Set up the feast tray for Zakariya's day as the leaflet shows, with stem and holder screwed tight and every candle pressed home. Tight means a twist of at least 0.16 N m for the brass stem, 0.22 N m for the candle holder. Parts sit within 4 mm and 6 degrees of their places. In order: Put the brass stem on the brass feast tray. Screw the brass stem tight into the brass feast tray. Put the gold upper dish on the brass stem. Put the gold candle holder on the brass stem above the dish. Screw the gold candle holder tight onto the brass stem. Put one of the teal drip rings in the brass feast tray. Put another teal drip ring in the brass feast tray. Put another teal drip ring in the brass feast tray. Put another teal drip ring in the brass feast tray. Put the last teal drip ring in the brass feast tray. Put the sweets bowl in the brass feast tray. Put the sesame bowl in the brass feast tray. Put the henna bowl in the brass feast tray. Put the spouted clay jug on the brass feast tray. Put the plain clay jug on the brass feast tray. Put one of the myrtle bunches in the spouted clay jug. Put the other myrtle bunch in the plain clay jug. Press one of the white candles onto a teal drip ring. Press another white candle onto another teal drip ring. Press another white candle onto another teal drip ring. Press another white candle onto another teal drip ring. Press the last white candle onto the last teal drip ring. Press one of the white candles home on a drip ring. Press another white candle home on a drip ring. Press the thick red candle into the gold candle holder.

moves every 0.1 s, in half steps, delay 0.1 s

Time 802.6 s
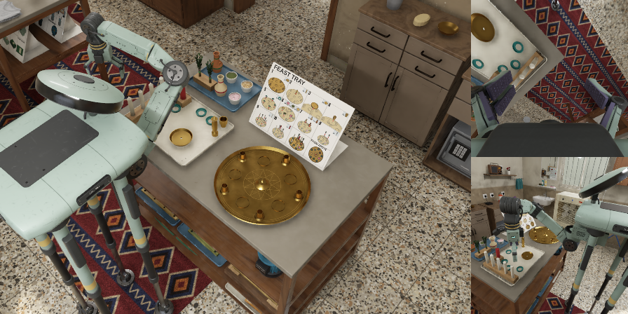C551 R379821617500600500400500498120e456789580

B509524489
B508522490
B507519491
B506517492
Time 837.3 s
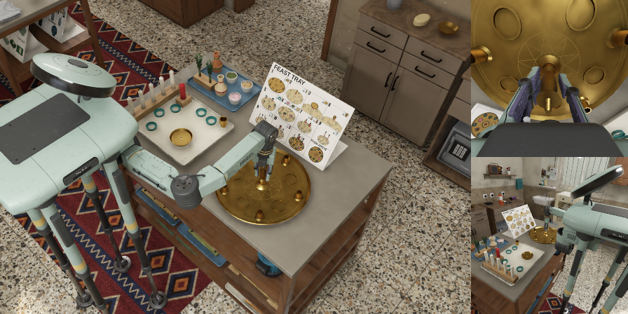C551 R538874530500600500401500513034e470822471

R500500500498396500500
R500502500498396500500
R500500500500396500500
R500500500500396500500
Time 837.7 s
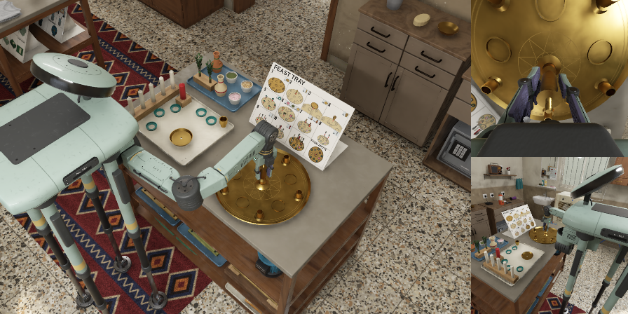C551 R538874530500600500420500441034e471825471

R500500500500396500500
R500500500500398500500
R500500500500396500500
R500500500500396500500
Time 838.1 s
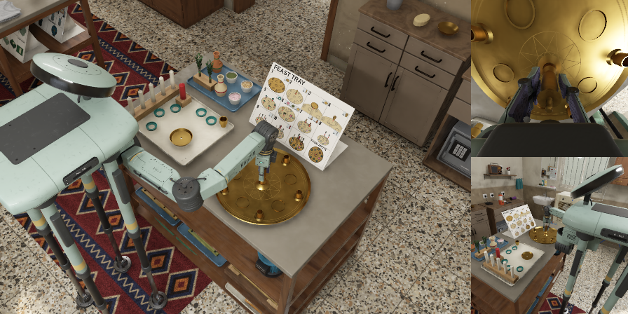C551 R538874530500600500484500401034e471826471

R500500500500396500500
R500500500500412500500
R500500500500450500500
hold
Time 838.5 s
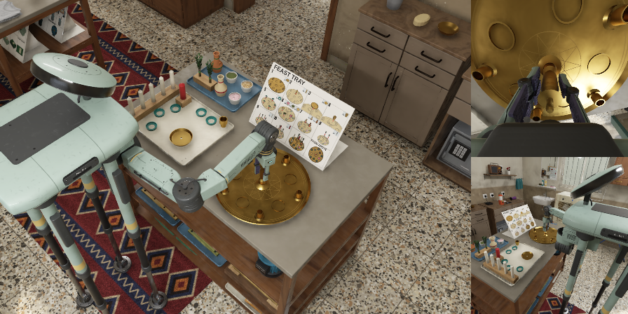C551 R538874530500600500549500413034e471827471

hold
R500500500500502500480
hold
hold
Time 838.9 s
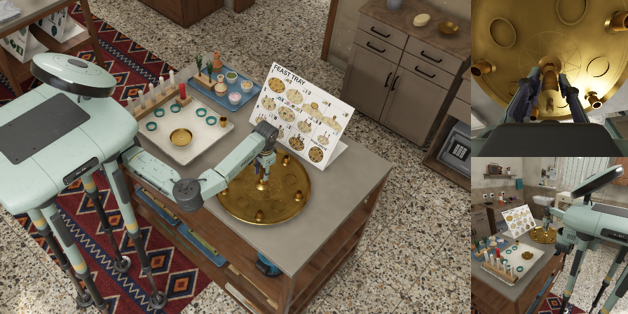C551 R538874530500600500551500414031e471828471

hold
hold
hold
R500500502500502500500
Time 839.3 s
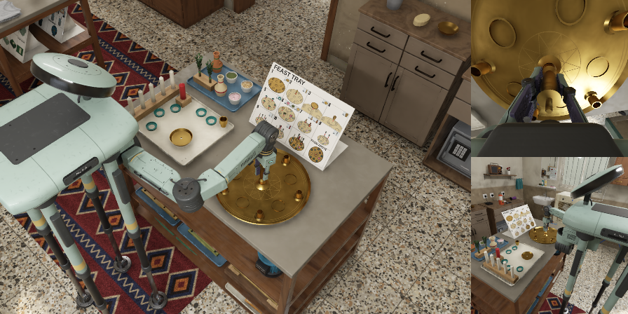C551 R538874530500600500550500414025e471828471

R500500502500534500500
R500500502500576500500
R500500502500600500500
R500500502500602500500
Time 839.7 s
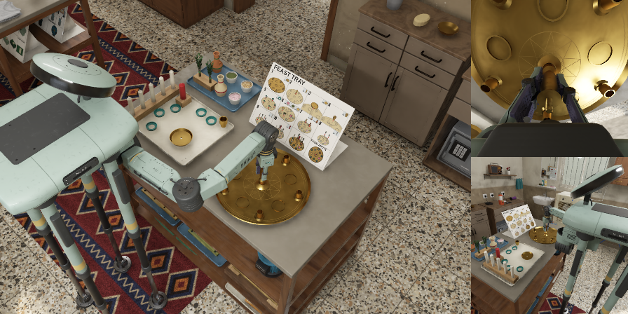C551 R538874530500600500516500401025e471827471

R500500502500602500500e502498502
R500500502500604500500
R500500500500604500500
R500500500500606500500
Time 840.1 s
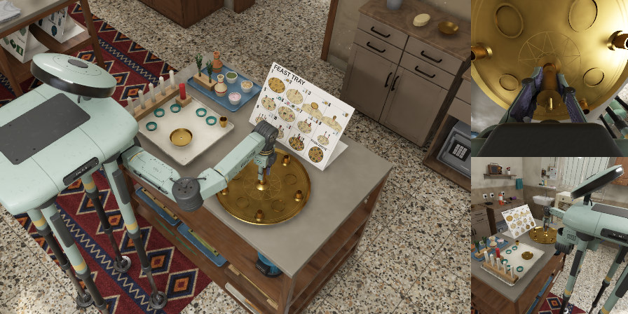C551 R538874530500600500444500417025e471826471

R500500500500604500500
R500500500500602500500
R500500500500582500500
R500500500500554500500
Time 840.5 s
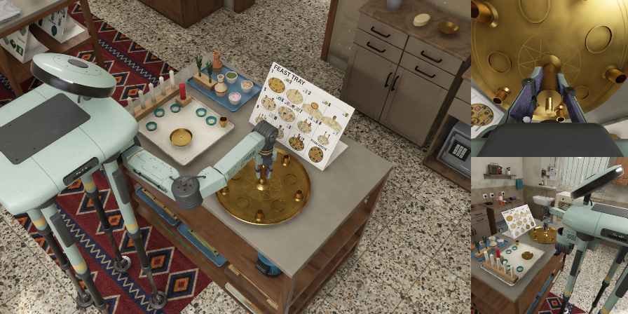C551 R538874530500600500402500478025e470824471

R500500500500538500500
R500500500500534500500
R500500500500534500500
R500500500500534500500
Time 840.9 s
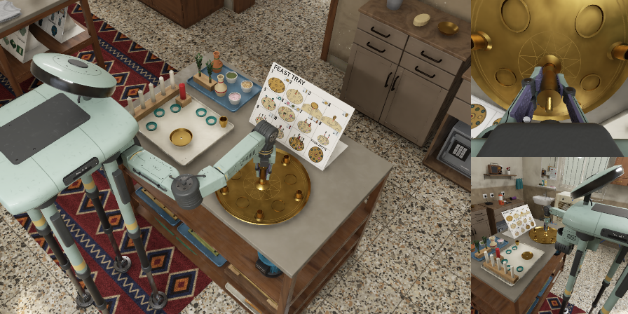C551 R539874530500600500400500508025e470823471

R498500500500534500500
R498500500500534500500
R498500500500534502500
R498500500500534500500
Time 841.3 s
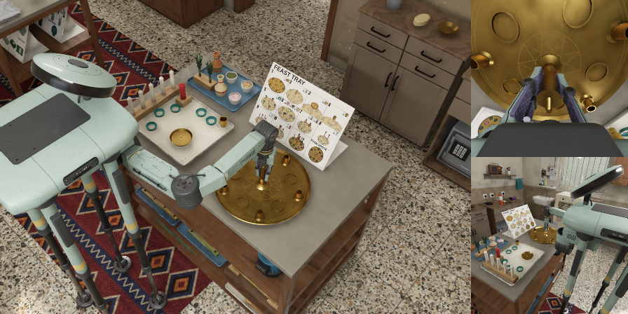C551 R539874530500600500406500533025e470822471

R498500500500534500500
R498500500500534502500
R498500500500534502500
R498500500500534500500
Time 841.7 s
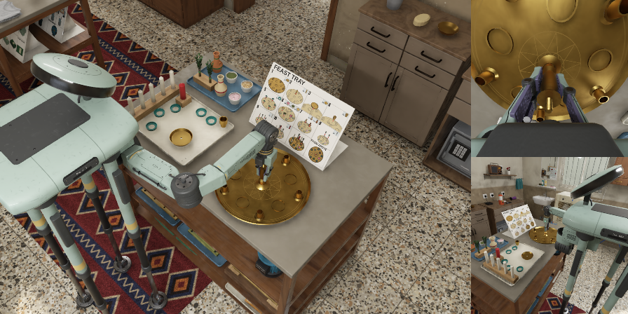C551 R539874530500600500417501556025e470821471

R498500500502534500500
R498500500500534502500e498504498
R498500500500534502500
R498500500500534502500
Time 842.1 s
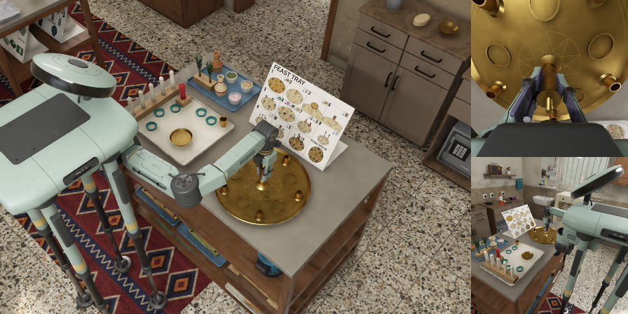C551 R539874530500600500434501575025e470820471

R498500500502556500500
R498500500502584500500
R498500500500600502500
R498500500502602502500
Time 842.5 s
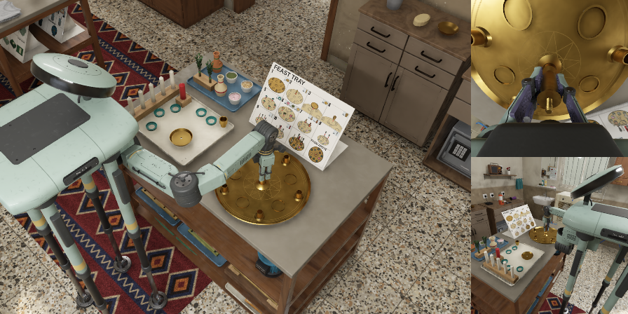C551 R539874530501600500478500597025e470819471

R498500500502582502500
R498500500500552500500
R498500500500538500500
R498500500500534500500
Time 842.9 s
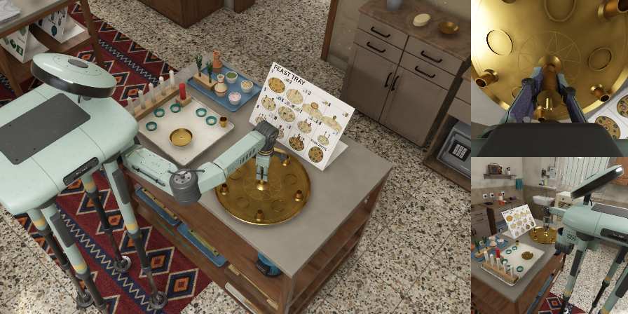C551 R539874530501600500530500595025e469816472

R498500502500534502500
R498500502502536502500
R498500502502556500500
R498500502500584500500
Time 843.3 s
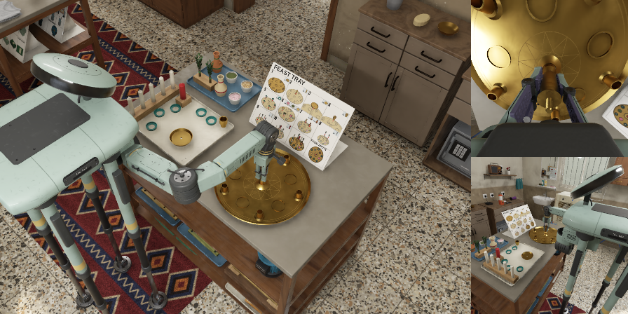C551 R539874530500600500555500583025e469815472

R498500502500600500500e498488502
R498500502502600500500
R498500502502580500500
R498500502502554500500
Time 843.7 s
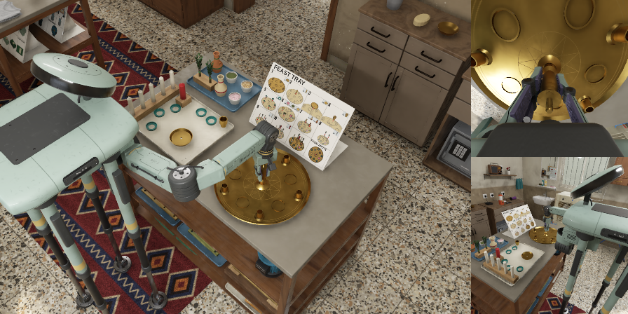C551 R539875530500600500596500528025e469812472

R498500502500538500500
R498500502500534500500
R498500502500534500500
R498500502500536500500
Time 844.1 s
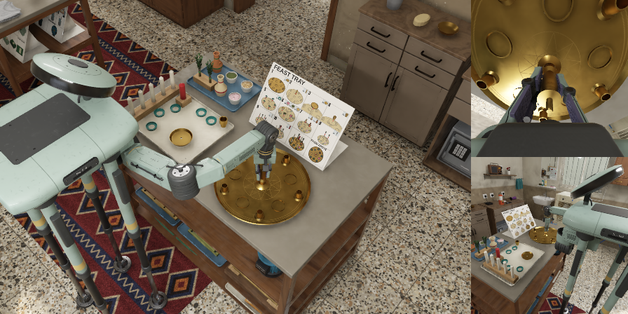C551 R539875529500600500600500498025e468810473

R498500502500558500500
R498500502500582500500
R498500502502564500500
R500500502500528500500
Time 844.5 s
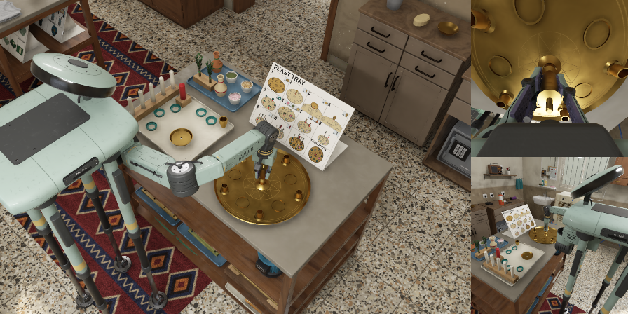C551 R539875529500600500589500454025e468807474

hold
hold
R500500502502498500514
R500500502502498500509
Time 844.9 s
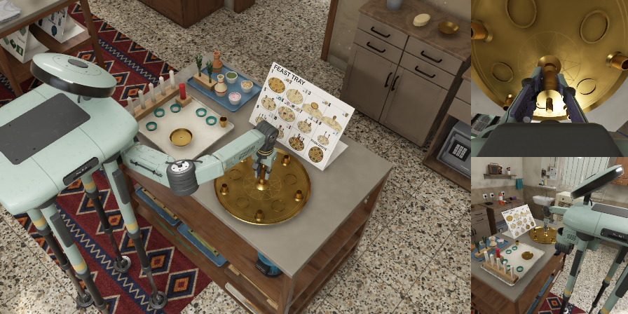C551 R539875529500600500586500448025e468807474

R500500502500500500500
hold
R500500500500496500500
R500500500500464500500
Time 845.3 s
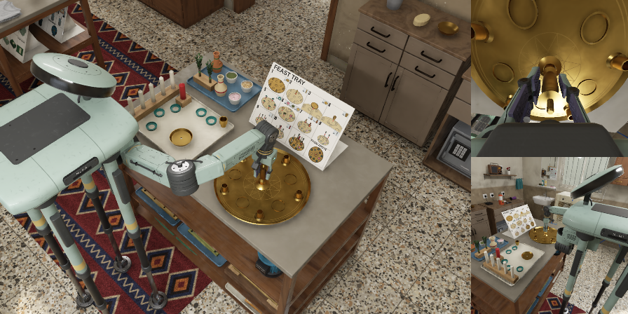C551 R538875530500600500586500449034e468807474

R500500500500422500500
R500500500500398500500e505528492
R500500500500394500500
R500500500500394500500
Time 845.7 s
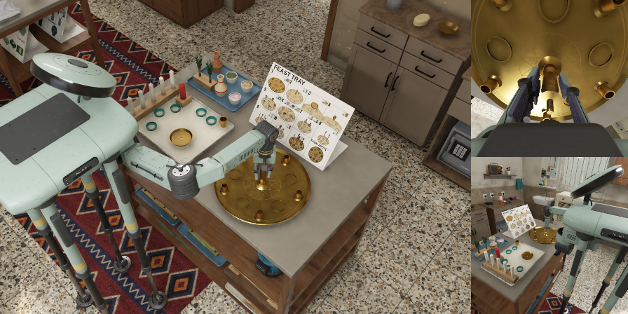C551 R538875530500600500600500504034e468810473

R500500500500394500500
R500500500500392500500
R500502500500392500500
R500500500500394500500
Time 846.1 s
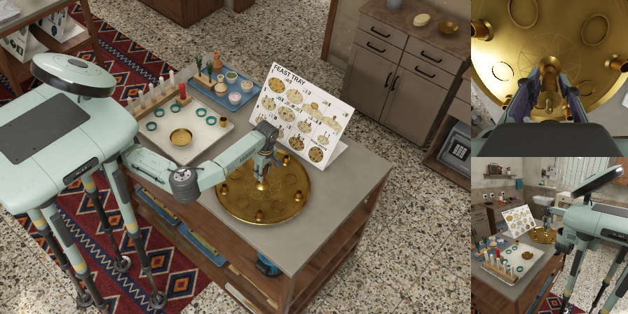C551 R538875530499600500567500574034e469814472

R500500500500392500500
R500500500500394500500
R500500500500394498500
R500500500500394498500
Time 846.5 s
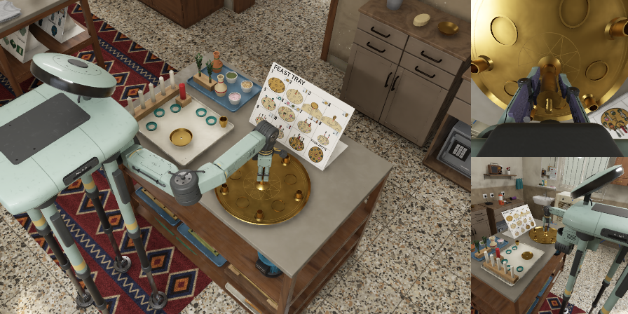C551 R538874530500600500493500600034e470818472

R500500500500394500500
R500500500500392500500
R500500500500390500500
R498500500500392500500
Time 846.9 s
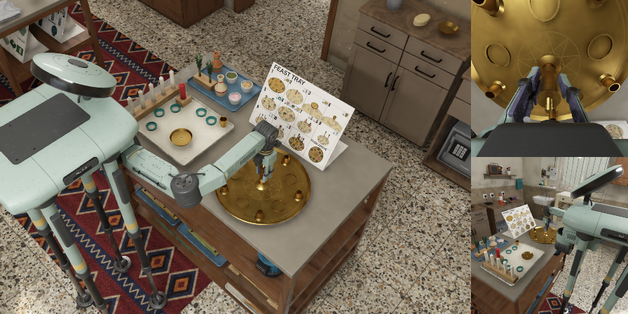C551 R538874530500600500424500566034e470820471

R500502500500392500500
R500502500500394500500
R500500500500396500500e506516502
R500498500498428500500
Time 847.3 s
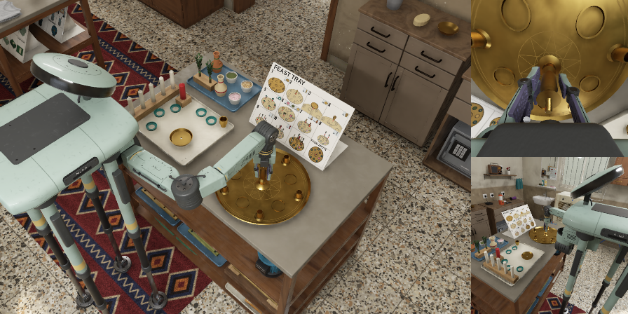C551 R538875530500600500400500492034e470823471

R500500500500470500500
R500500500500494500500
hold
R500500500500500500480
hold
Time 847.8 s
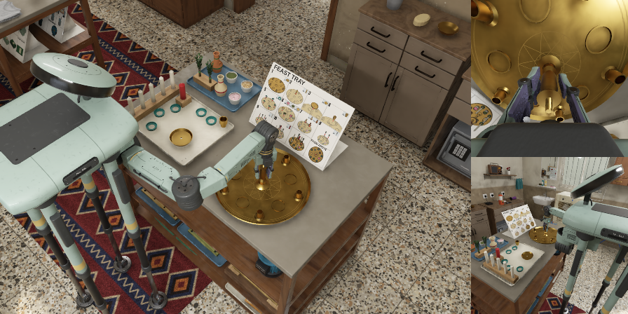C551 R538874530500600500405500470034e471824471

hold
hold
hold
hold
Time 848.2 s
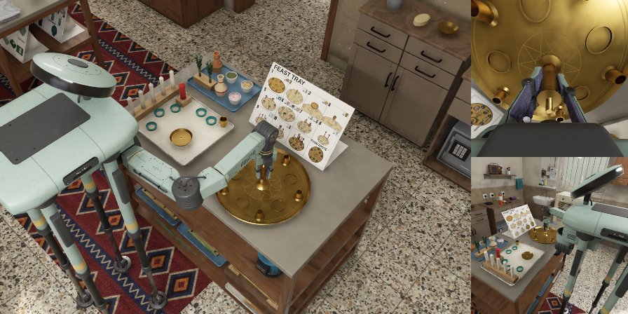C551 R538875530500600500405500469025e471824471

R500500500500502500500
R500500500500530500500
R500500500500564500500
R500500500500582500500
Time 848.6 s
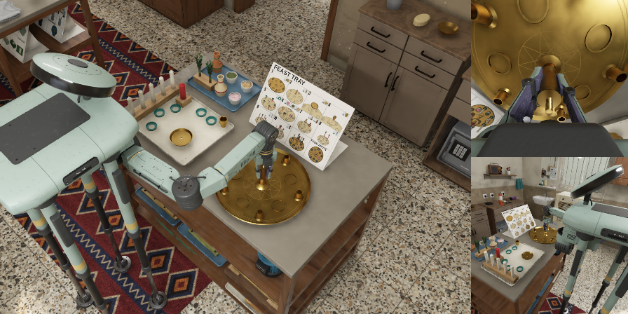C551 R538875530500600500402500478025e471824471

R500500500500588500500
R500500500500586500500
R500500500500586500500
R498500500500570500500
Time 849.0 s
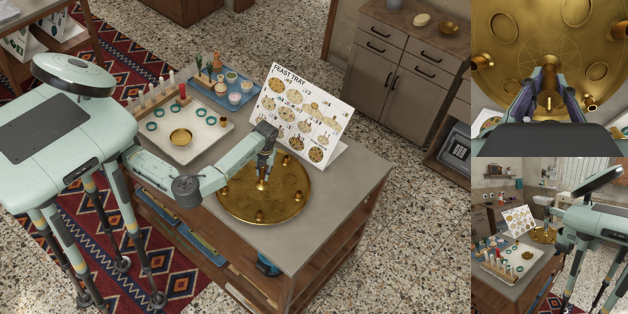C551 R539875530500600500408500539025e470822471

R498500500500552502500
R498500500500542502500
R498500500500538500500
R498500500500536500500
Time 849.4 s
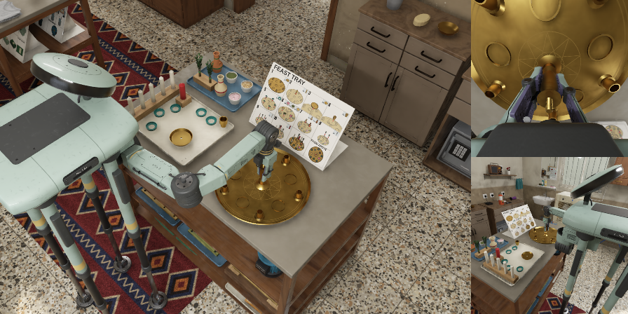C551 R539875530500600500433500574025e470820472

R498500500500536502500
R498500500500536502500
R498500500500538500500
R498500500500536500500
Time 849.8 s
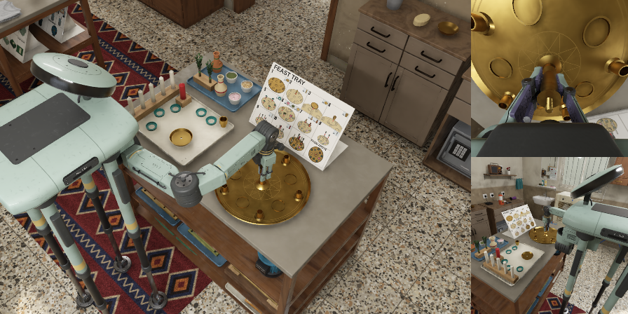C551 R539875530500600500456500590025e470819472

R498500500500536502500
R498500500500536502500
R498500500500536500500e500502500
R498500500500538500500
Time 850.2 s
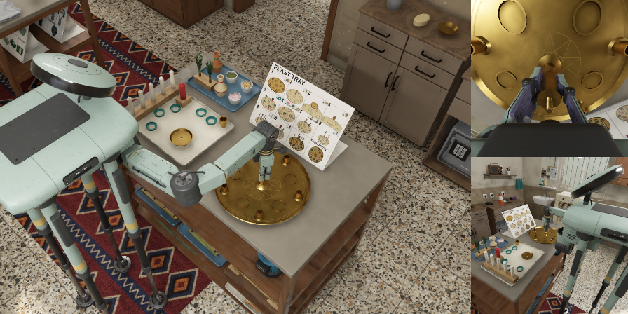C551 R539875530500600500482500598025e470818472

R498500500500538502500
R498500500500530502500
R500500500500494500500
hold
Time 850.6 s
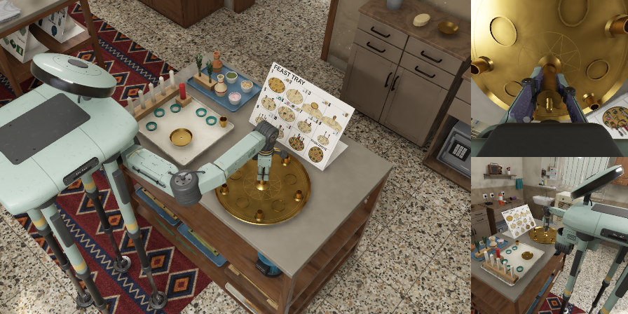C551 R539875530500600500508500600024e470818472

hold
hold
hold
R500500500500508500500
R500500500500518498500
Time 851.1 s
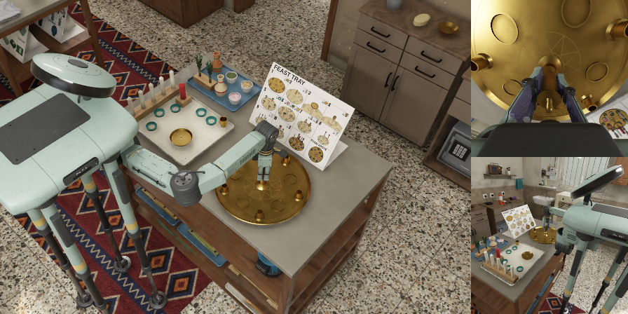C551 R539875530500600500501500600024e470818472

R500500500500524498500
R500500500500522500500
R500500500500516500500
hold
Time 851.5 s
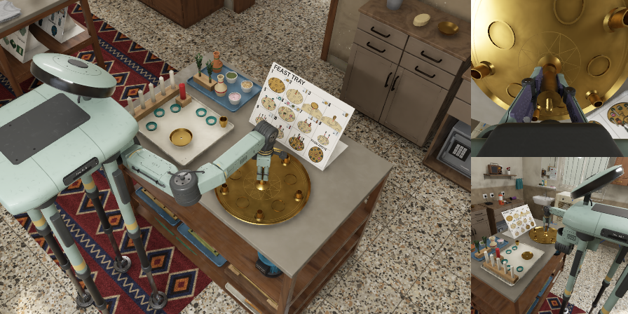C551 R539875530500600500515500599024e469818472

hold
R500500500500502500540
R500500500500502500540
R500500500502500500540
R500500500502500500540
R500500500500502500540
